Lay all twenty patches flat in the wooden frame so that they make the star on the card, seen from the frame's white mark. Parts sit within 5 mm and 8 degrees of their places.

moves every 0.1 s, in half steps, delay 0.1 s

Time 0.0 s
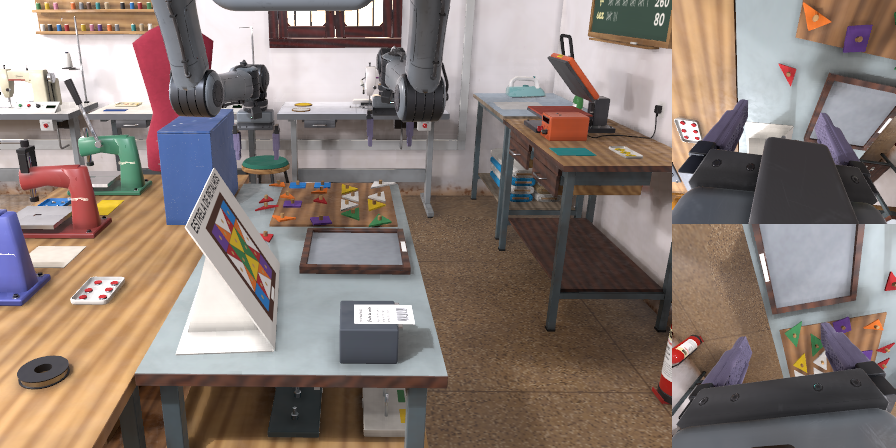C520 R536598661500600500400500501094e544553571 L446609667500600500600500499094e428551578

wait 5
R500500500500500500460 L495478470
R500500500500500500460 L488456438e501516441
R500502497500500500460 L483446420
R500500500500500500464 L480440414
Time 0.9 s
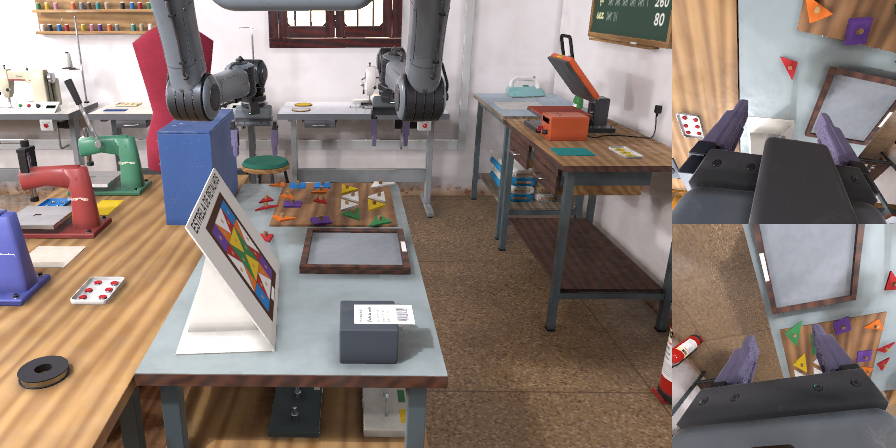C520 R536598661500600500400500501066e544553571 L445604660500600500600500499094e427553572

L484446421
L488458438e523504448
L494476466e522500473
L498492489
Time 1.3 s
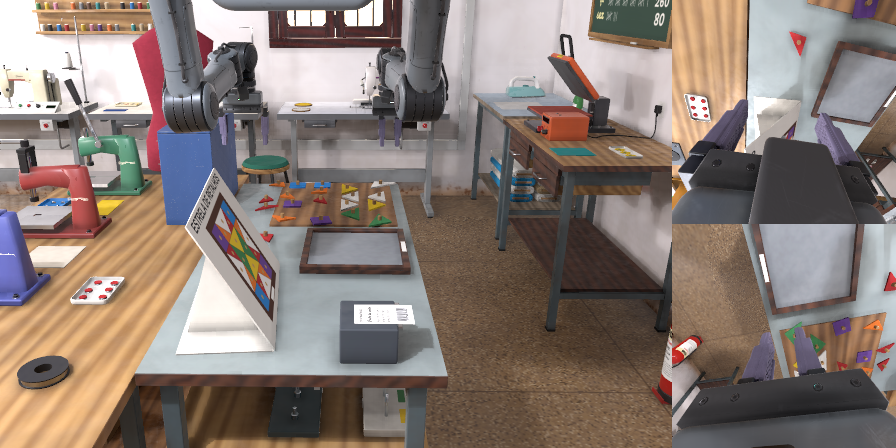C520 R536598661500600500400500501030e544553571 L441592644500600501600500499094e430555556

hold
hold
hold
B499499503
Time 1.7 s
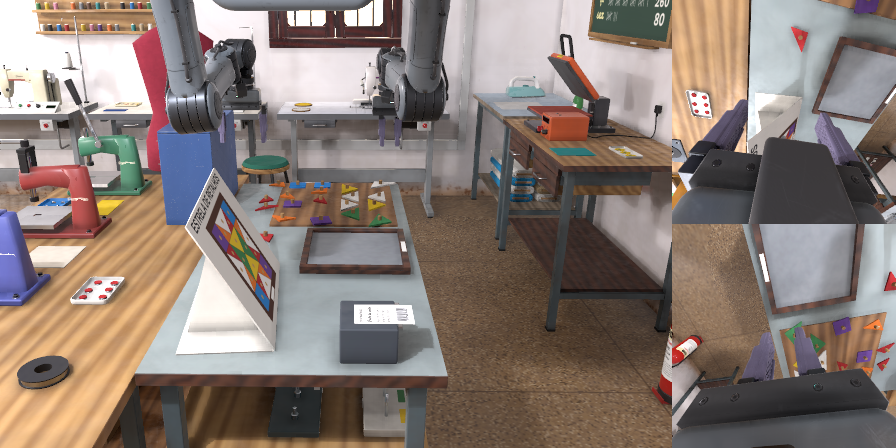C520 R536598661500600500400500501030e544553571 L441591642500600500600500499094e431555555

B498497509
B496494516
B495491522
B493489527
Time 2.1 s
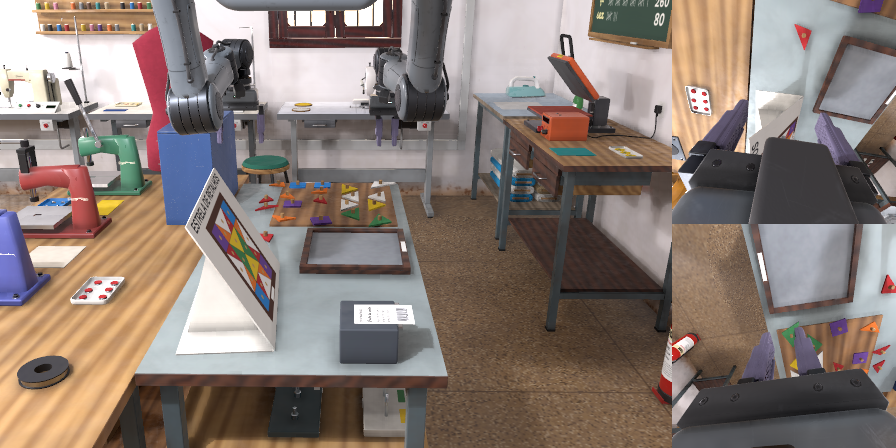C520 R534598662500600500400500498030e544553572 L439591640500600500600500502094e432555553

B492486533
B491484540
B489482545
B488480550
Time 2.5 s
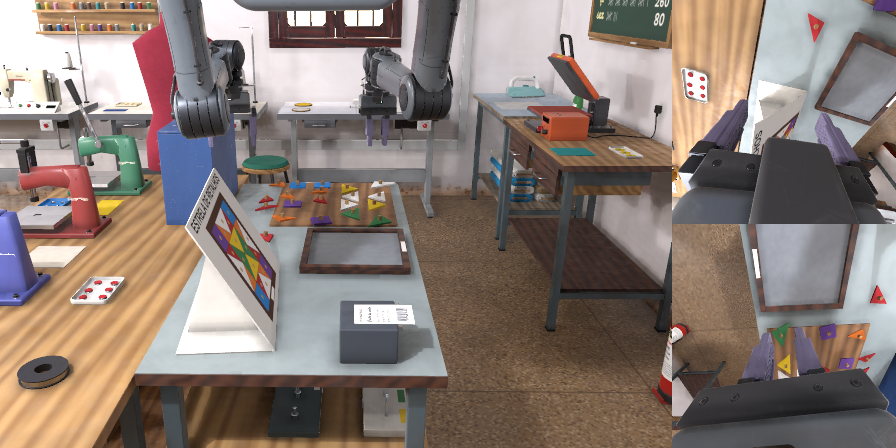C520 R526598663500600500401500487030e547553575 L435591631500600500599500513094e438555544

B487478555
B487476560
B486474563
B485473567
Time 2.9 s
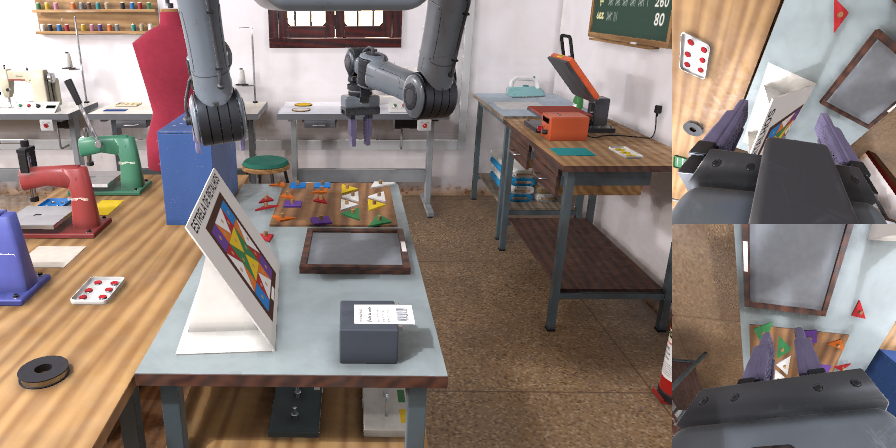C520 R514598663500600500405500469030e550553579 L430591615500600500595500531094e448555531

B484472571
B483470575
B483469577
B483468578
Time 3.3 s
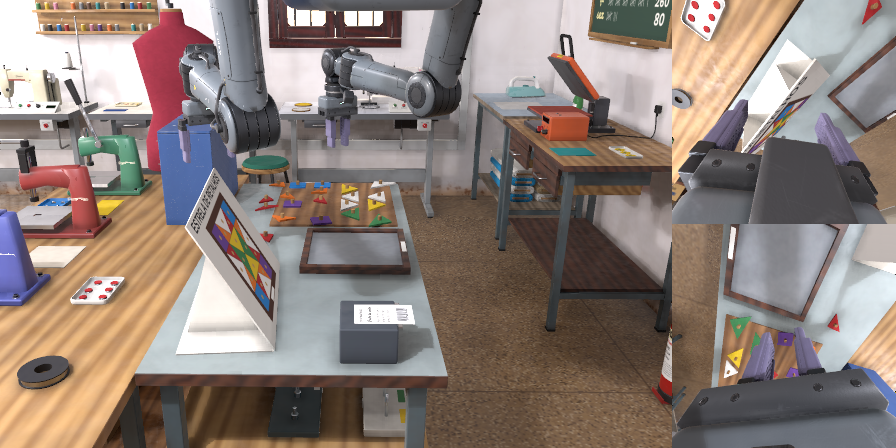C520 R500598660500600500414500449030e553553586 L428591594500600500586500551094e464555516

B482467580
B482467582
B482467583
B482466582
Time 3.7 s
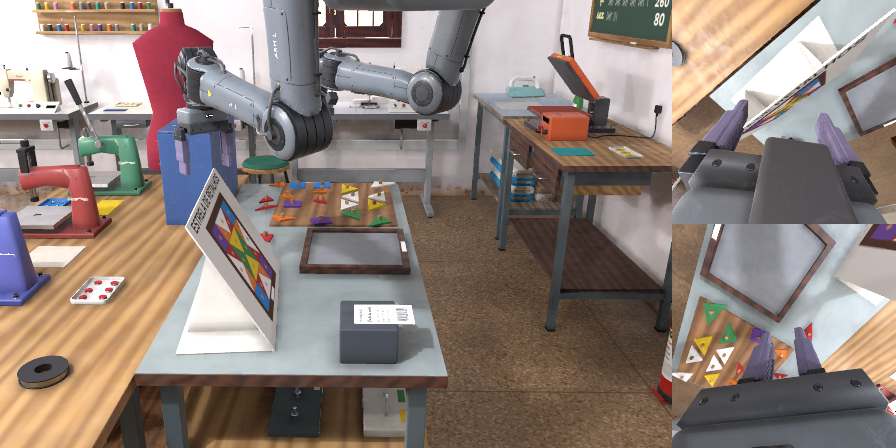C520 R484598652500600500430500429030e554553595 L432591571500600500570500571094e485555505

B482466582
B482467581
B482468580
B482468579
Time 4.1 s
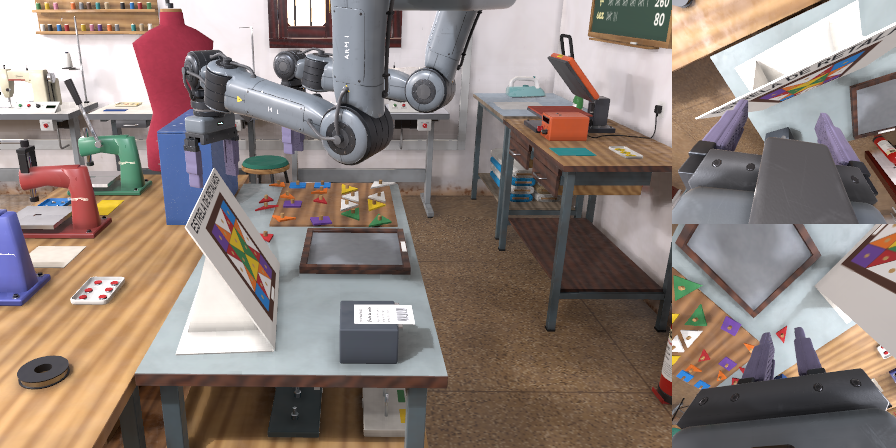C520 R471598642500600500450500413030e554553604 L441591549500600500550500587094e510555499

B483469577
B484470574
B484472570
B485473566
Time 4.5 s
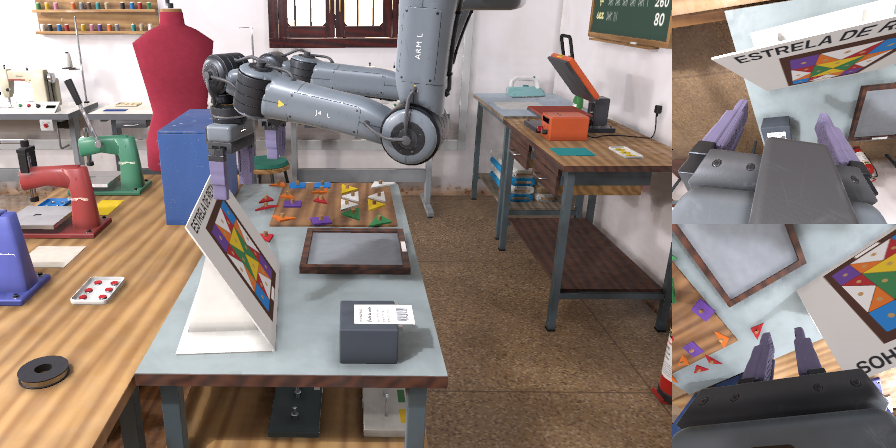C520 R462598629500600500472500404030e551553611 L454591532500600500528500596094e533555499

B486475563
B487476559
B487478554
B488481549
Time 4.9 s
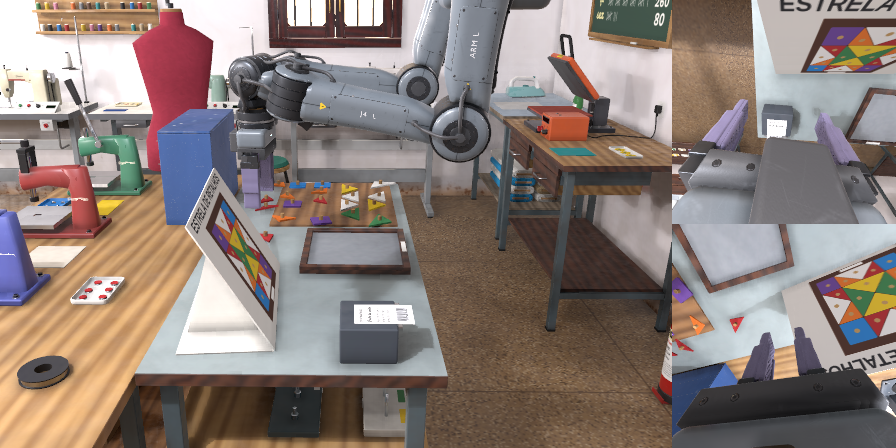C520 R457598617500600500491500400030e547553617 L468591520500600500509500600094e552555504

B490483544
B491485538
B492487533
B494489527
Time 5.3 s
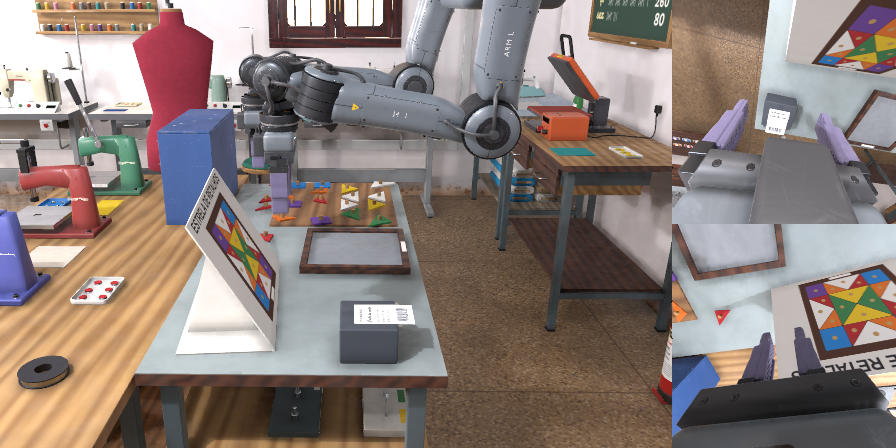C520 R455598608500600500504500400030e544553620 L478591514500600500496500600094e565555509

B495492521
B496495514
B498497508
hold
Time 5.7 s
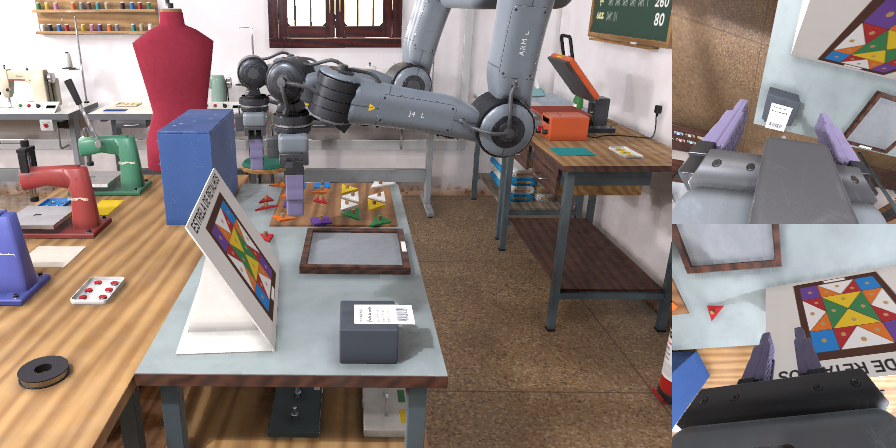C520 R454598604500600500510500400030e542553622 L483591512500600500490500600094e570555512

hold
hold
R527504498500488500500 L496492477500494506500
R554510498500476500500 L490484453501488513500
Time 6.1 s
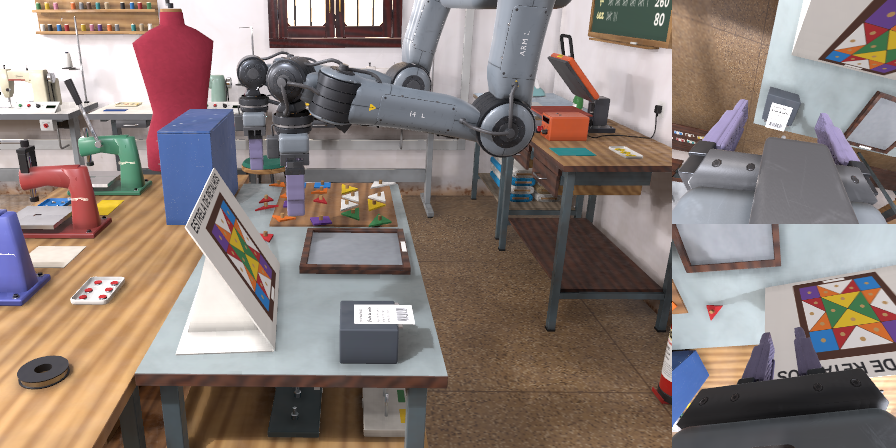C520 R454598604500600500511500401030e542553622 L483591511499600500490500599094e571555512

R577516494500468500500 L494480433500484516500
R588516494500460500500 L494476423499480520500
R604518494500452500500 L495470406497476524500
R618522492500448500500 L500468394496474525500
